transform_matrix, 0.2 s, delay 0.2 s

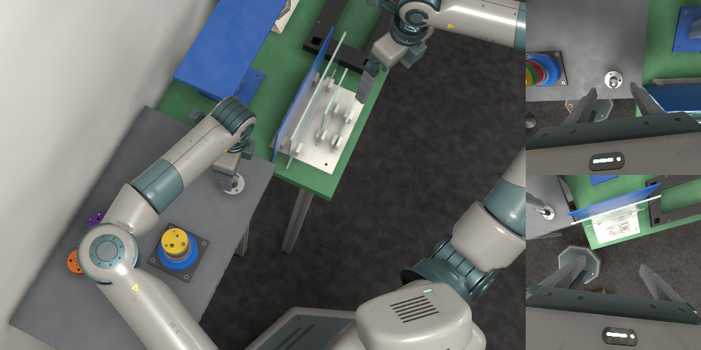R 457 -416 301, 0 0 -100, 0 -100 0, 128. L 562 -86 106, 0 -1 -100, 51 -86 0, 80. Base. Camera 173 246 1373, 25 -28 -93, -65 -75 5
right matrix: 1.000 0.000 -0.002 0.457 0.000 -1.000 0.002 -0.416 -0.002 -0.002 -1.000 0.301; gripper: 0.128
left matrix: 0.862 0.508 -0.002 0.562 0.508 -0.862 -0.005 -0.086 -0.004 0.004 -1.000 0.106; gripper: 0.080
base: 0.000 0.000 0.000

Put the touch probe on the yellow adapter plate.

right matrix: 1.000 0.000 -0.002 0.457 0.000 -1.000 0.003 -0.416 -0.002 -0.003 -1.000 0.301
left matrix: 0.862 0.507 -0.001 0.561 0.507 -0.862 -0.005 -0.085 -0.004 0.004 -1.000 0.046
